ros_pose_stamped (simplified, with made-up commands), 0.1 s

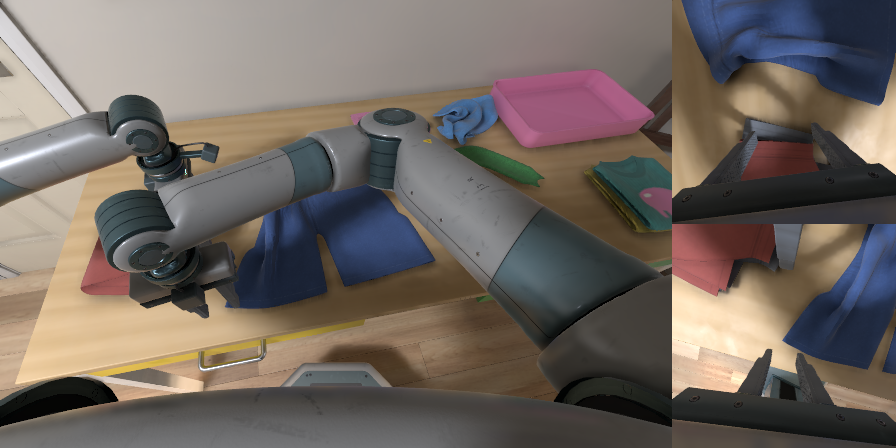R 292 215 826, 0 0 -100, 33 -94 0, 44. L 489 302 803, -1 0 -100, -96 -29 1, 100. Base. Head 0 57. Camera 125 4 1357, 54 0 -84, 0 -100 0
right_pose: {position: {x: 0.2922, y: 0.2150, z: 0.8257}, orientation: {x: -0.986, y: -0.168, z: -0.001, w: 0.002}}
right_gripper: {position: 0.0440}
left_pose: {position: {x: 0.4893, y: 0.3016, z: 0.8031}, orientation: {x: 0.804, y: -0.595, z: -0.003, w: 0.001}}
left_gripper: {position: 0.0996}
base: {forward: 0.0000, left: 0.0000, turn_left: 0.000}
head: {pan: 0.001, tilt: 0.994}

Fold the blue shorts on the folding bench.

right_pose: {position: {x: 0.2921, y: 0.2145, z: 0.8257}, orientation: {x: -0.986, y: -0.168, z: -0.001, w: 0.002}}
left_pose: {position: {x: 0.5082, y: 0.3042, z: 0.8130}, orientation: {x: 0.857, y: -0.515, z: -0.006, w: -0.002}}
left_gripper: {position: 0.1037}
base: {forward: 0.0000, left: -0.0002, turn_left: 0.000}
